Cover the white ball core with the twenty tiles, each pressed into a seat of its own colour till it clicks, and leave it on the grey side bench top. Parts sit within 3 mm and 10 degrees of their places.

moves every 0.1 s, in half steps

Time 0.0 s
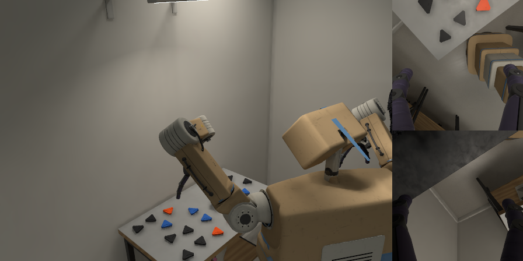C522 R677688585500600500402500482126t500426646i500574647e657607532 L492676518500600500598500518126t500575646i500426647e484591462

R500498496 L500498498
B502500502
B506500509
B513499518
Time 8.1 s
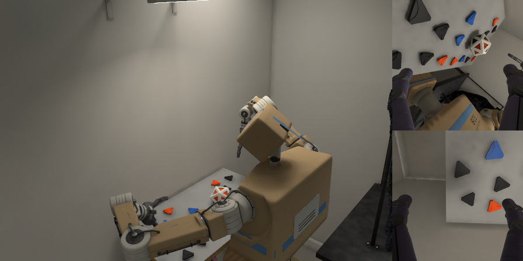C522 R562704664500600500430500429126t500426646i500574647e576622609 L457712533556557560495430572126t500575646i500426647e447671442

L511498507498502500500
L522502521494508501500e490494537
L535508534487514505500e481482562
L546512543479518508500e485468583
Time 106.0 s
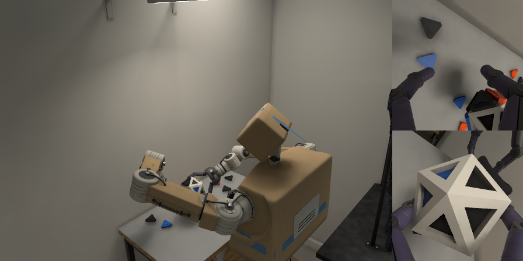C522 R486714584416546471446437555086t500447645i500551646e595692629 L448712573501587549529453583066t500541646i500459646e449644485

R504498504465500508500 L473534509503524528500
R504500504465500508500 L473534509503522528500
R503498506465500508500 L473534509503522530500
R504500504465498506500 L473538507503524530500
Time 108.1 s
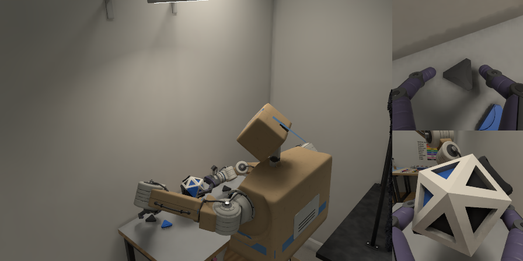C522 R486714588420496441441499580086t500448645i500551646e600709620 L429746580470578555589502546060t500538646i500462646e450660494

L500526496t500495499i500505500
L502518496t500495500i500505500
L502508498t500495500i500505500
Lt500495500i500505500
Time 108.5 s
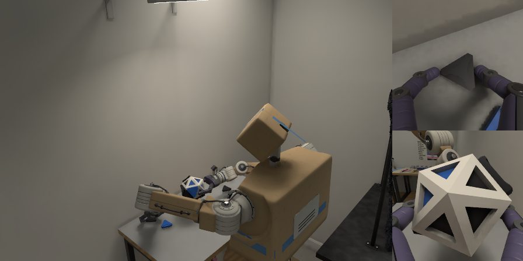C522 R486714588420496441441499580086t500448645i500551646e600709620 L429750580470578555589502546048t500532646i500467646e450663494

Lt500495500i500505500
Lt500499500i500502500
Lt500496499i500507499
Lt500492498i500512497
L502494498t500491498i500514497
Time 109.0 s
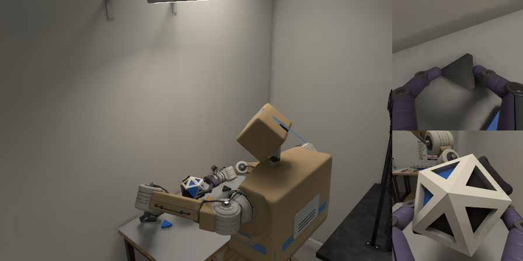C522 R486715588420496441441499580086t500448645i500551646e600709620 L429750580470578555589502546044t500530646i500469646e450663495

L504476498t500490498i500514497
L506456499502504498500
L508440499505512490500
L512436497506522485500
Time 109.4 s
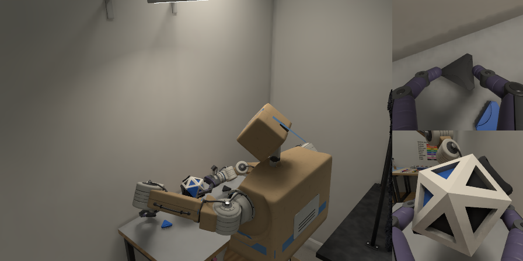C522 R486714588420496441441499580086t500448645i500551646e600709620 L431741580476577558591498541043t500529646i500469646e449659491

L516438498508530481500
L520436500510534479500
L522436500512532479500
L524438501512532479500
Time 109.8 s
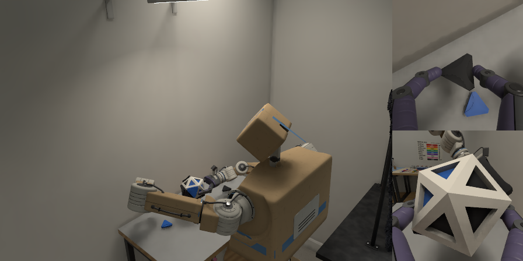C522 R486715588420496441441499580086t500448645i500551646e600709620 L435730580498575566596484521043t500529646i500469646e447654483

L526440501514532481500
L530442501514532481500
L532444501514532479500
L534444502514532479500
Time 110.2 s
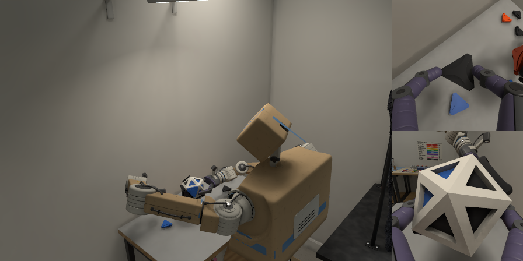C522 R486715588420496441441499580086t500448645i500551646e600709620 L442717581527565571595468494043t500529646i500469646e446654479

L536446504516532480500
L540450504516530480500
L542450505518530480500
L544454505518530480500
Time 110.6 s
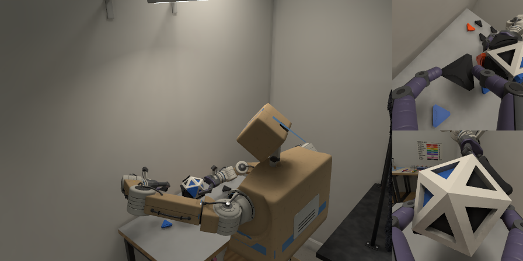C522 R486714588420496441441499580086t500448645i500551646e600709620 L450706582550551570585458470043t500529646i500469646e446656481

L548458505518530480500
L552460506518530480500
L552468506518526482500
L552478506518524482500
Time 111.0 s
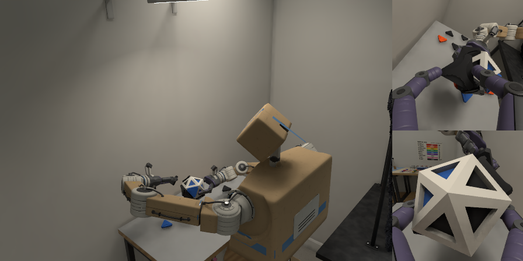C522 R486715588420496441441499580086t500448645i500551646e600709620 L461699584569535563571453448042t500529646i500470646e447661485

L548490505516520484500
L546500505511516487500
L538508502507508493500
L530510501
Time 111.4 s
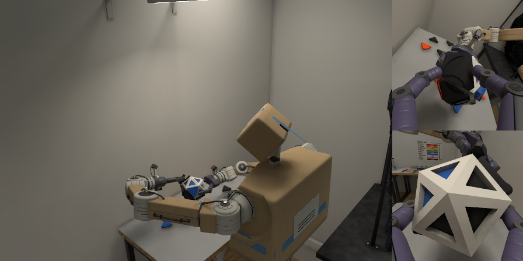C522 R486715588420496441441499580086t500448645i500551646e600709620 L469700585577525558562451438042t500529646i500470646e448667489

Re492498499 L516506500e505504511
L506500499
hold
R502496498
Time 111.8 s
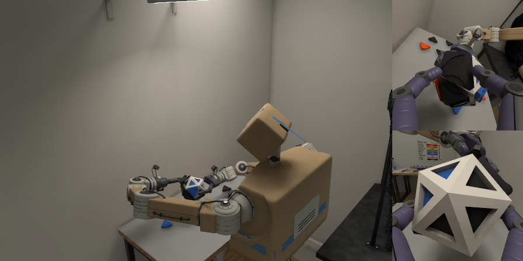C522 R486715588420496441441499580086t500448645i500551646e600709620 L470700585577525558562452438042t500528646i500470646e448666489

L504498498502500498500
L508504497
L514508498504500498500
L514510498
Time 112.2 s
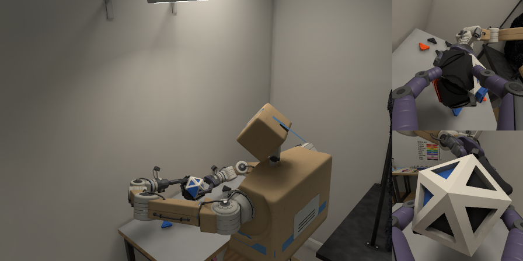C522 R486714588420496441441499580086t500448645i500551646e600709620 L472702585578522559561452437042t500528646i500470646e448668489

L514508500
L512506499
L512506499
L512508499
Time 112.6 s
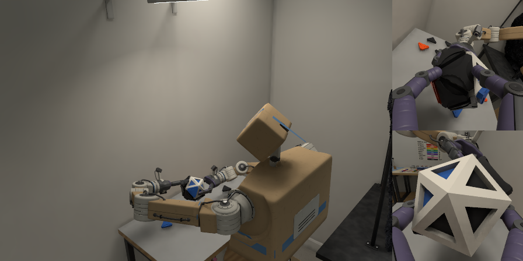C522 R487715588420496441441499580086t500448645i500551646e600709620 L473704586578522559561452437042t500528646i500470646e448669489

L514508500
hold
hold
L504496496
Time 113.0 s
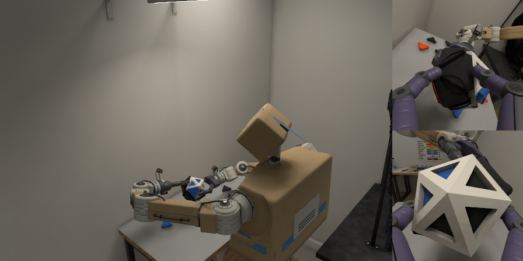C522 R487715588420496441441499580086t500448645i500551646e601710620 L474704586577522559562453437043t500528646i500469646e448669489

L498492496
hold
L502494498
hold
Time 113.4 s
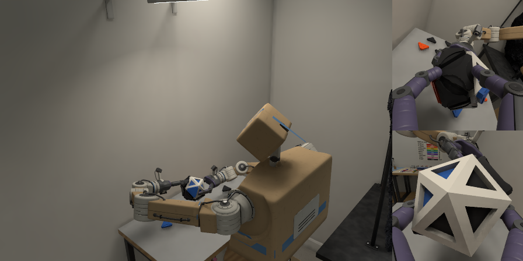C522 R486715588420496441441499580086t500448645i500551646e600709620 L473704585578522559561452437042t500528646i500470646e448669489

hold
L500496498t500494499i500511498
Ri500452489 L496490498t500498500i500504500
L485480494498500502500t500501500i500499500
L471470491494498503500t500503500i500497500
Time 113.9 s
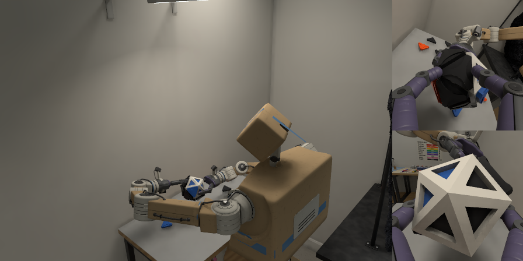C522 R486714588420496441441499580086t500448645i500551646e600709620 L473703585578523559561452437042t500528646i500470647e448668489

L465468488481496504500t500511500i500490500
R502496498498500500500 L463470486469494507500t500512500i500490500
R502496498494500497500 L466480484465492508500
R502496498488498497500 L466488480465490508500i500496500
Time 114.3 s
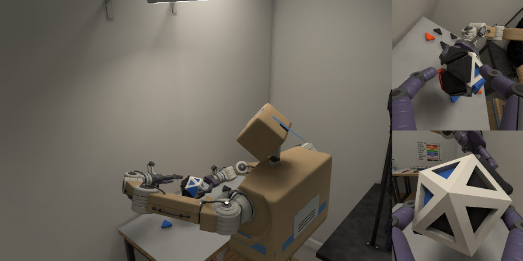C522 R486714588420496441441501580086t500448645i500552646e600710620 L464697583574536556566444449063t500540646i500461647e448659489

R502496498485498494500 L468498478463490510500
R502496498483498494500 L468508476463488510500
R502498498487500495500 L476516477465488510500
R502498498490500497500 L480522480467486510500
